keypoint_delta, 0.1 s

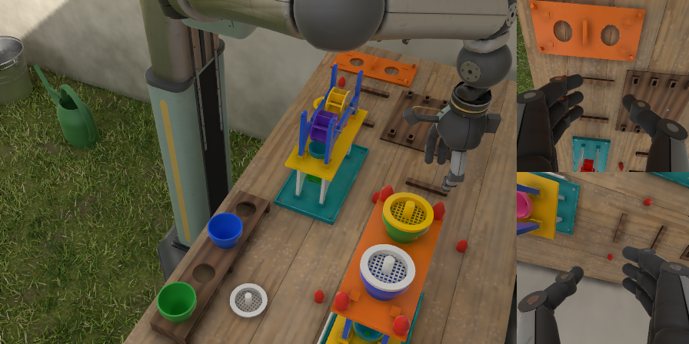R 332 680 649, 0 100 0, 10 0 99, 49, tips 0 -34 145, 23 33 147, 0 33 147, -23 33 147. L 365 769 1252, -5 100 2, 90 5 -43, 49, tips 0 34 145, 23 -33 147, 0 -33 147, -23 -33 147. Base. Camera 943, -1 72 69, 100 1 0

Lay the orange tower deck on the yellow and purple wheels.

R500500500500499495501499504t500500500i500500500m500500500r500500500 L492532544506500498498500501t500501500i500500500m500500500r500500500 B500500500
